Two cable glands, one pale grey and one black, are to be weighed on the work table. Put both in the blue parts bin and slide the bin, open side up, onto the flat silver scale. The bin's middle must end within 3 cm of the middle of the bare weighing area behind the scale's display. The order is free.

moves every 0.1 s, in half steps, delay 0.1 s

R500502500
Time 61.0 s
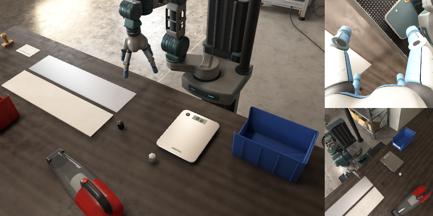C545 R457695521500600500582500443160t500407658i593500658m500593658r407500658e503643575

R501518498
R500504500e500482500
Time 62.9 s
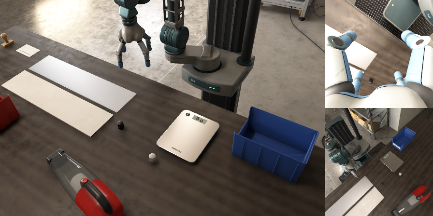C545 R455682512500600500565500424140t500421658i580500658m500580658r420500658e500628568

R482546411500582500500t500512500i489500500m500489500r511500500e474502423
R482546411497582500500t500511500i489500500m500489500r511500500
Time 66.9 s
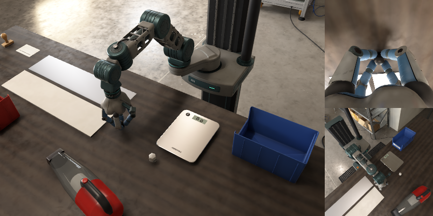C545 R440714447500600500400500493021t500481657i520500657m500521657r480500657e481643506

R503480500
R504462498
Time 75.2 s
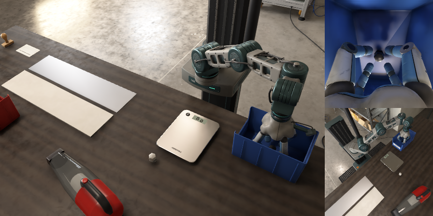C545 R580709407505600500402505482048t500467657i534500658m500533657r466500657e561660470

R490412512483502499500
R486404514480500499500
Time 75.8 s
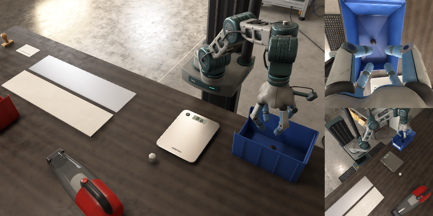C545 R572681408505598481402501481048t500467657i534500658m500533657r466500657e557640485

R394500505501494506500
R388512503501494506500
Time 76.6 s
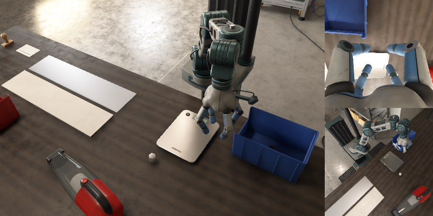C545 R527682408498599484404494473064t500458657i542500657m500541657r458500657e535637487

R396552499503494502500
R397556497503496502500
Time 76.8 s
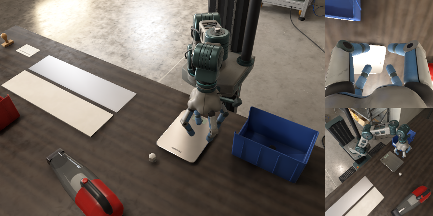C545 R516685408497599485405493471066t500458657i542500658m500542657r458500657e527638487

R397556497503496502500
R399556498502494504500
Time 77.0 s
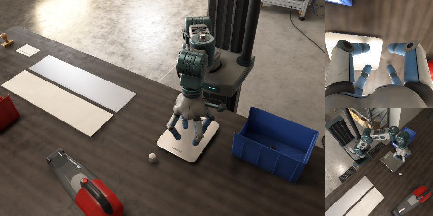C545 R505689408497599486405493469066t500458657i542500658m500542657r458500657e520641486

R399558498502494501500
R402558498502496501500
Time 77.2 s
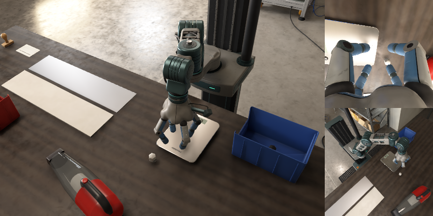C545 R494693407496599487406492466066t500458657i542500658m500542657r458500657e513643485

R410556500502496501500e451536484
R430552498502496501500
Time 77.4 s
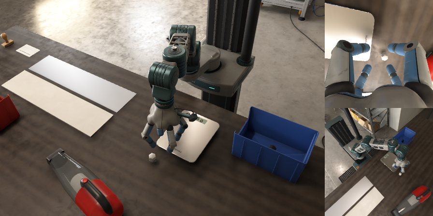C545 R483697407496599488407492465066t500458657i542500658m500542657r458500657e506647484

R453546498
R470536499
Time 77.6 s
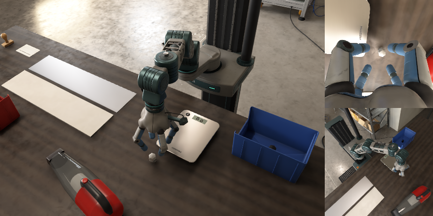C545 R477700407496599489407492464066t500458657i542500658m500542657r458500657e502651482

R486526502499498502500
hold
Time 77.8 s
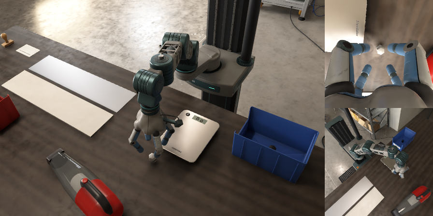C545 R474701407496599489407492464066t500458657i542500658m500542657r458500657e500653481

R502520501500500500500
hold
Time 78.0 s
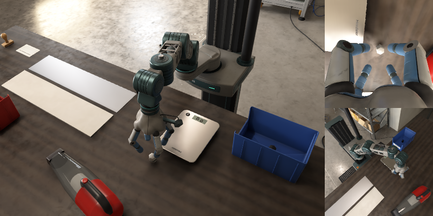C545 R474701407495599489408491463066t500458657i542500658m500542657r458500657e499653481

hold
R498532499i499500500m500499500r501500500
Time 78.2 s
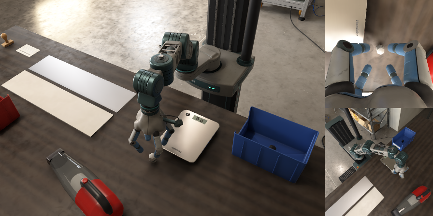C545 R474701407495599489407492463066t500458657i542500658m500542657r458500657e499653481

R498546496t500503500i494500499m500494499r506500499
R495564493t500504500i495500500m500496500r504500500
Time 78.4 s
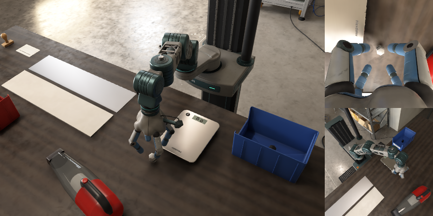C545 R474703407495599489407491463065t500458657i542500658m500542657r458500657e499653481

R493576492499500502500i495500500m500495500r505500500
R495570493t500504500i496500500m500496500r504500500
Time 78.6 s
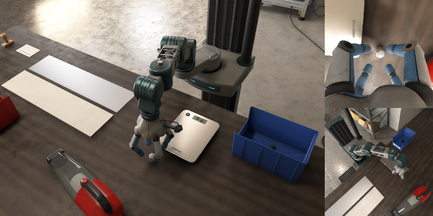C545 R474708406495599489407491463059t500461657i538500657m500538657r462500657e497656481

R498554496t500504500
R498536499498500499500t500502500i496500499m500496499r504500499
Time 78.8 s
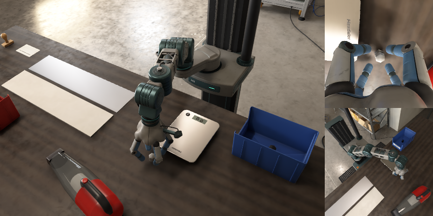C545 R473713405494599489407491463055t500463657i536500657m500536657r464500657e496660481

Rt500506498i490500497m500491497r510500497
R499520502t500501500i498500500m500498500r502500500
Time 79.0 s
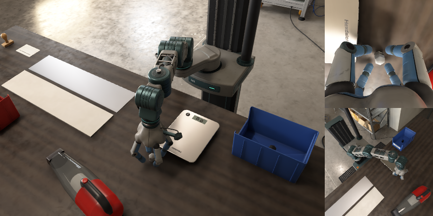C545 R473715405495599488407491463051t500464657i534500657m500535657r466500657e495661481

Rt500504499i494500498m500494499r505500499
Rt500507502i494500502m500495502r505500502
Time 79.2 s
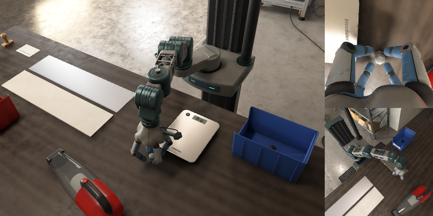C545 R473715405495599488407491463045t500467656i530500656m500531656r470500656e495662482

Rt500510501i491500501m500491501r509500501
Rt500510501i492500502m500491502r509500502
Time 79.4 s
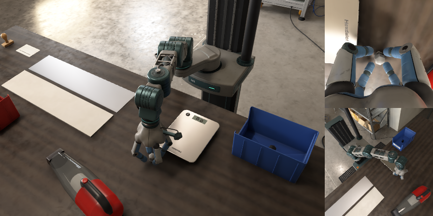C545 R473715405495599488407491463038t500471657i527500656m500528656r472500657e495662482

Rt500512500i489500501m500489501r511500501
Rt500507500i495500500m500494500r506500500
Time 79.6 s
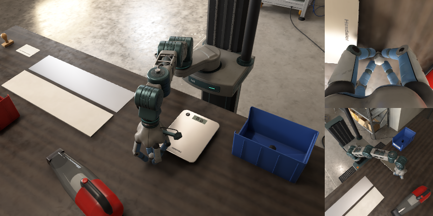C545 R473715405495599488407491463027t500477658i522500658m500523658r477500658e494662482

Rt500503498i495500497m500495497r505500497
Rt500505495i489500493m500489493r511500493
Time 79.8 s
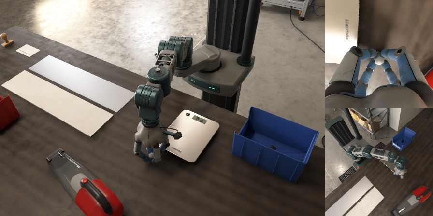C545 R473714405495599488407491463023t500479659i521500659m500522659r479500659e494662482

Rt500508494i485500491m500486491r514500491
R502512501
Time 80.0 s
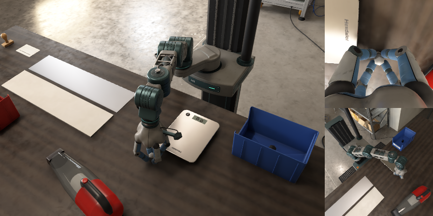C545 R473715405495599488407491463023t500479657i520500657m500521657r479500657e494662482

R502498501i487500493r513500493
R502478501t500507497m500488494
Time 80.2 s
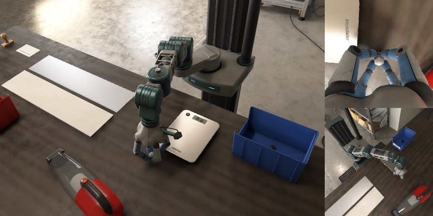C545 R473713405495599488407491463022t500480656i520500657m500520656r479500657e495662482

R506462502
R513458503
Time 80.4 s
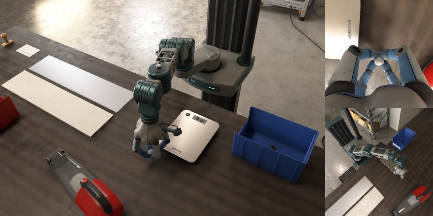C545 R473708405495599488407491463022t500480656i520500657m500520656r479500657e496659481

R516460502
R516476502
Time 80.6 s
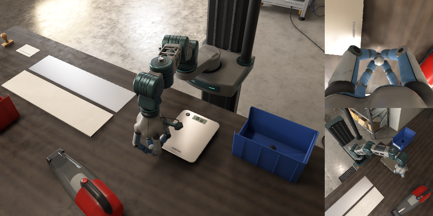C545 R475701405495599488407491463022t500480656i520500656m500520656r479500657e499655480

R513496503
R506512505
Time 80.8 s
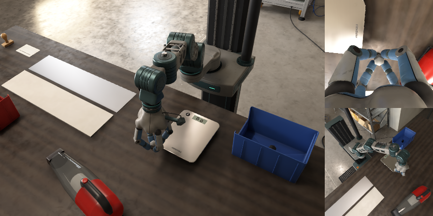C545 R477697405495599488407491463022t500480656i520500656m500521656r479500657e504651478

hold
hold
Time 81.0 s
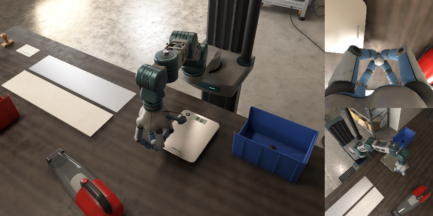C545 R477696405495599488407491463022t500480656i520500656m500521656r479500657e506650478

hold
R510516503
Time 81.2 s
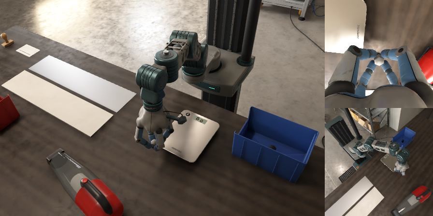C545 R477696405495599488407491463022t500480656i520500656m500521656r479500657e506650478

R525512504500502500500
R549504506498504499500
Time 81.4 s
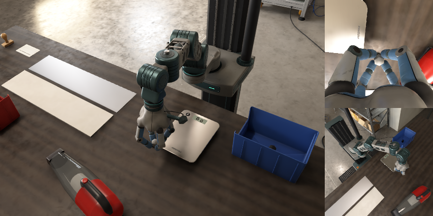C545 R478695405495599488407491463022t500480656i520500656m500521656r479500657e507649478

R571498508498504499500
R588492512500506497500
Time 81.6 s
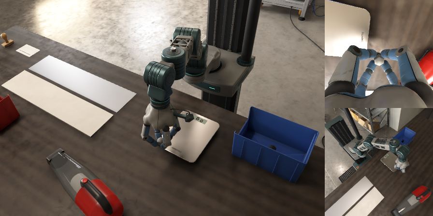C545 R485694406495599488407491465022t500480656i520500656m500521656r479500657e509647479

R602488510500506497500
R608488509500506497500
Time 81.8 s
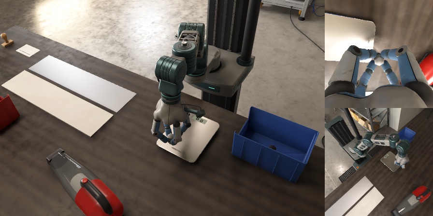C545 R494690407496599487406492467022t500480656i520500656m500521656r479500657e514644482

R607488511500506497500
R604490514500506497500
